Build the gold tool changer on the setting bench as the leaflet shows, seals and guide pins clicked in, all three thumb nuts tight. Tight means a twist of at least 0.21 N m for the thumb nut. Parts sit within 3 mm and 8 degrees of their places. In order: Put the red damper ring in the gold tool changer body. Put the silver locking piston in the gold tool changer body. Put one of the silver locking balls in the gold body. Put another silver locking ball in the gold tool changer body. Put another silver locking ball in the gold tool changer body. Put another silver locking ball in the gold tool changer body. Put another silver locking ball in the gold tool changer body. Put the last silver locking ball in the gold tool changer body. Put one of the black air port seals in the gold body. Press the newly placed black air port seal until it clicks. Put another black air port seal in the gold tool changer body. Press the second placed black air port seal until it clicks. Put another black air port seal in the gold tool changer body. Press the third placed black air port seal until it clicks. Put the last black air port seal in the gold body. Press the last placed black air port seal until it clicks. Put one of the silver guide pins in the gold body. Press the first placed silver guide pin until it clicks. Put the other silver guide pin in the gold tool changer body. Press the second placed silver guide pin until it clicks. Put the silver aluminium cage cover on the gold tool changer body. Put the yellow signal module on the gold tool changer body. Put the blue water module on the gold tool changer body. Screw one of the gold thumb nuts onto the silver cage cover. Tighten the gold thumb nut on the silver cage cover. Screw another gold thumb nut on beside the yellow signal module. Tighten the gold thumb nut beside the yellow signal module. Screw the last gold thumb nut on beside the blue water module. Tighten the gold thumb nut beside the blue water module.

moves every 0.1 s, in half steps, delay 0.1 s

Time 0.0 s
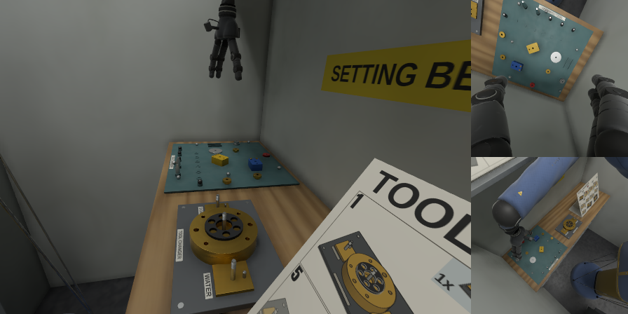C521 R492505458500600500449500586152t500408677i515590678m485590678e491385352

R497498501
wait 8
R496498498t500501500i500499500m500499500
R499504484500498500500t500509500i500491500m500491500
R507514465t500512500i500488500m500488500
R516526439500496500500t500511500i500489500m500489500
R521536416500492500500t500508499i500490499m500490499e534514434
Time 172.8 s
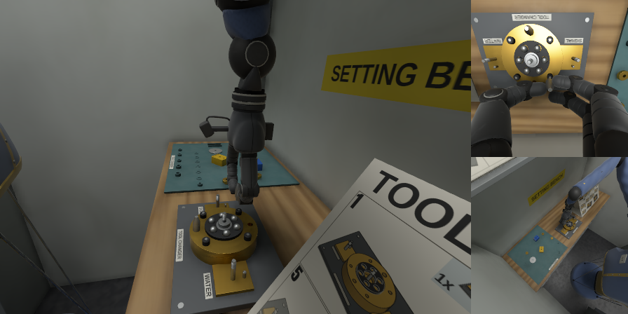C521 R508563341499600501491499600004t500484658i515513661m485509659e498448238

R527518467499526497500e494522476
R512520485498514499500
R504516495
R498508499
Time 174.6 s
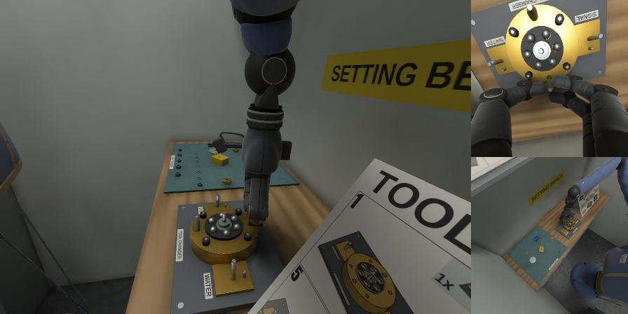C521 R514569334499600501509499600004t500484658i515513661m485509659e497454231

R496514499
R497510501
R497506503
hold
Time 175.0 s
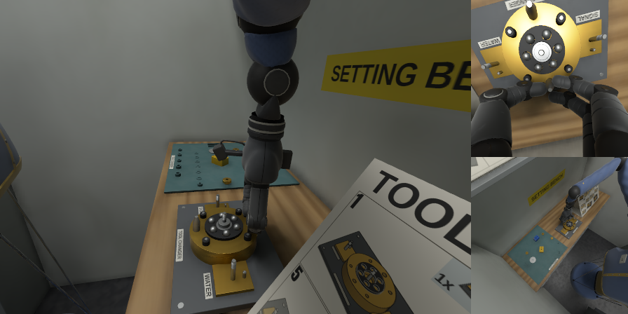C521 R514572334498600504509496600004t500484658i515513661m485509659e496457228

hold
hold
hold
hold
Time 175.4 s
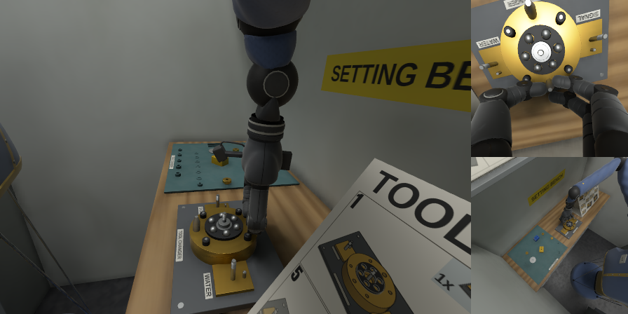C521 R513572334498600504509496600005t500484659i515514661m485509659e497457228

Rt500501500i500498499
Rt500501500i500499500
Rt500498500i500502500m500502500
Rt500497500i500503500m500503500
Rt500496500i500504500m500504500
hold
Rt500499500m500505500
Rt500501500i500500499
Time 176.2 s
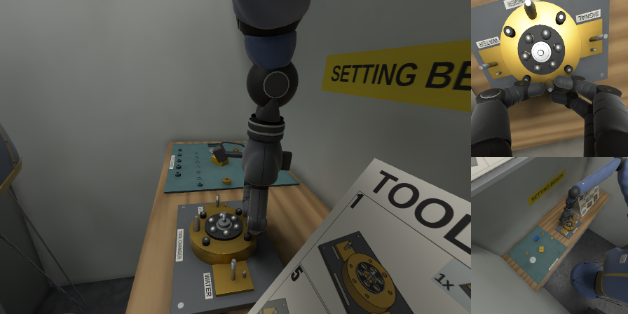C521 R513573334498600504509496600012t500480659i515517661m485513659e497458228

hold
hold
R497480501496500499500
R497462501494500498500
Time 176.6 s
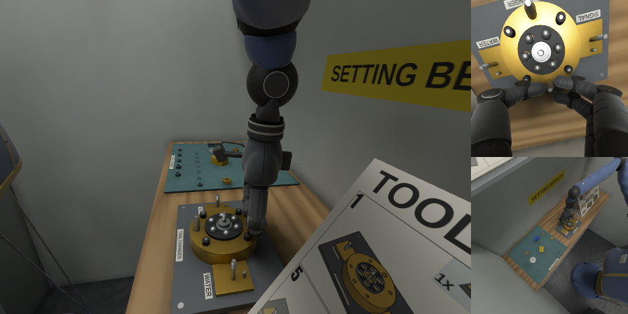C521 R513572334498600504509496600013t500481659i515517660m485516660e497458228

R496452505495500496500e496472511
R493454508495500496500
R489472517
R488494526
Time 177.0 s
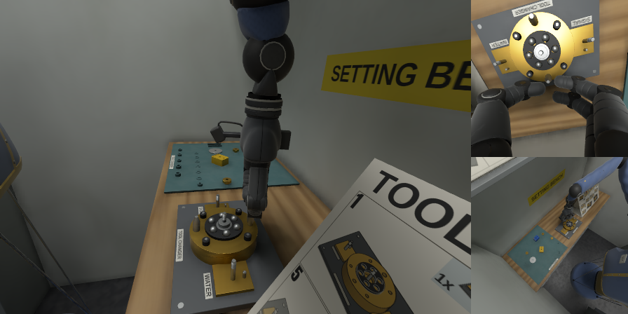C521 R513563335501600501508499600013t500482659i515517660m485516660e496452231

R493510519
R496516505
R497514497
R498512495
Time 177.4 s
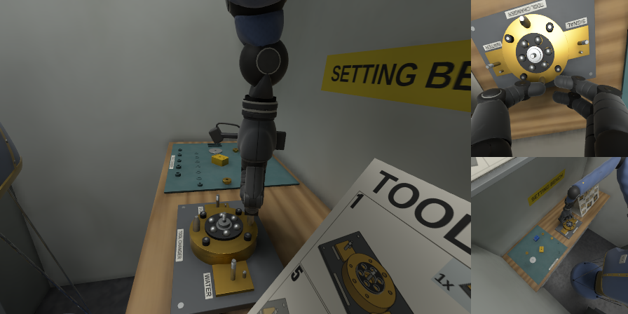C521 R512566338500600500509500600012t500482658i515517660m485516660e498451235

R497516497
R497520497t500498502
R498520499
R498522499t500496505
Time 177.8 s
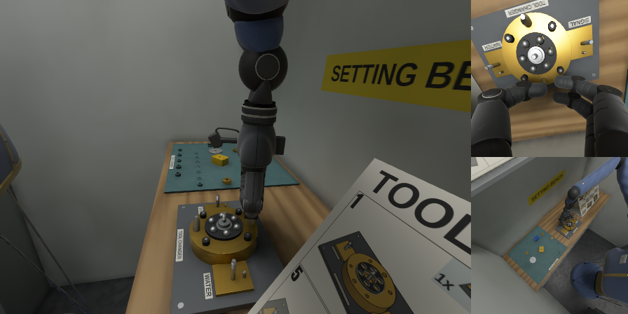C521 R512568337500600500508500600010t500484655i515517660m485516660e498453234

R498516499t500495506e499504496
Rt500494508e499506496
Rt500493509
Rt500492509
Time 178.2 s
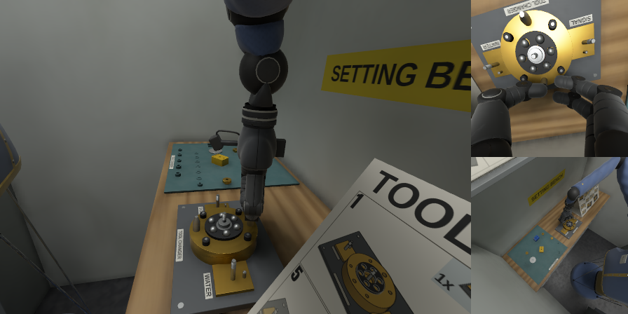C521 R512568337500600499508501600009t500485654i515517660m485516660e498452235

Rt500491510
R497506503t500491511
R496498505t500490511
R495492507t500490510
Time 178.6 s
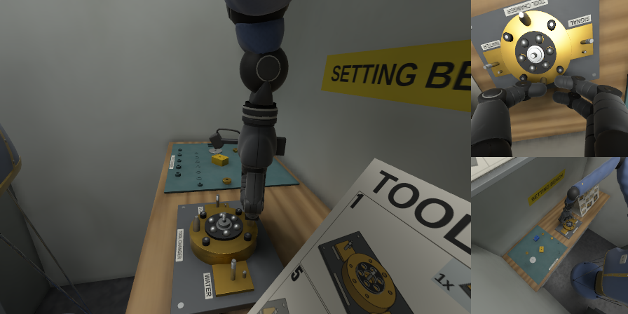C521 R512568338500600499508501600011t500483657i515517660m485516660e498452235

R497488508t500491508
R495476507
R491464512500498500500t500491502i500503500m500504500
R487464542500488500500t500490497i500512500m500513500e507474534
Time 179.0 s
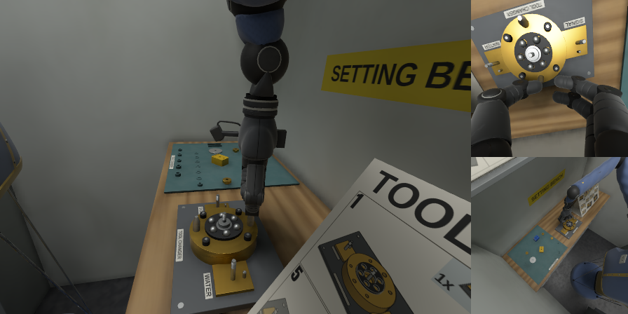C521 R512564339500600500508500600020t500475666i515517660m485516660e498451236

R480474578500478500500t500488496i500520504m500520504e519468569
R476490600500472500500t500490499i500517505m500517505e528474593
R476504606500470500500t500494500e529482600
R474510606500470500500e527488600
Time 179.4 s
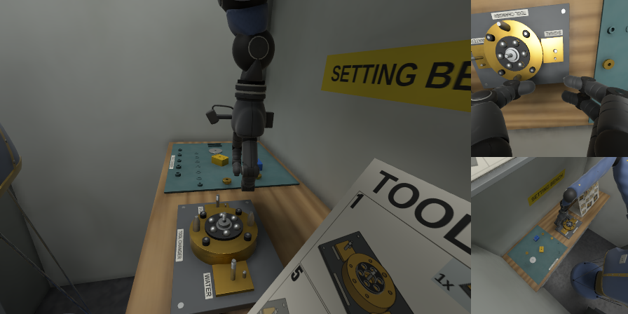C521 R508560356500600499491501600050t500462663i515535664m485535664e502444250

R472510607503470499500e522490602
R472510605503470499500t500501499
R473510607502470501500
R474510606502470501500t500499500
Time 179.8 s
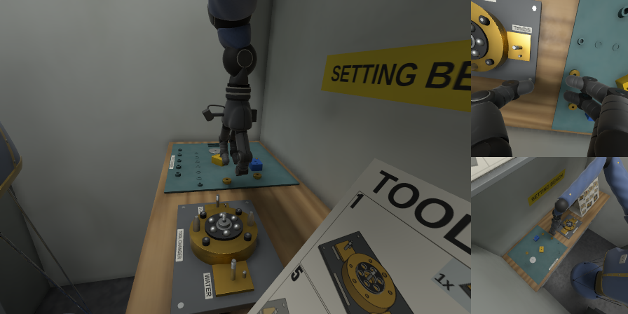C521 R503563380500600499469501595053t500461663i515537665m485537664e506440275

R474510606502470501500t500499501e506500605
R474510606501470498500e501498607
R472510607501470498500e498502606
R472510607503470499500e494508602
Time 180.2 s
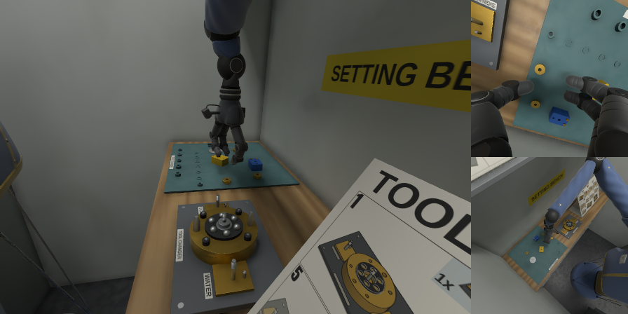C521 R497566403500600499448501585054t500461663i515537665m485537664e508440300

R474510606503470499500e491510601
R475510604502470501500e487510600
R474510606502470501500e480510601
R474510606503470499500e476512602
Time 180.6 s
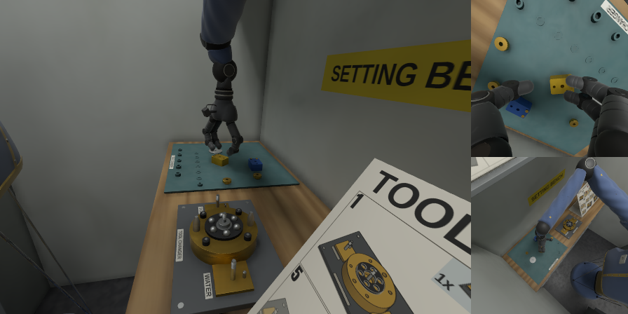C521 R492569426500600499430500571054t500461664i515537665m485537664e505440324

R472512605503470499500e474514601
R475512604503472499500e471516598
R477514598501474498500e468518593
R479518582501476498500e471520579
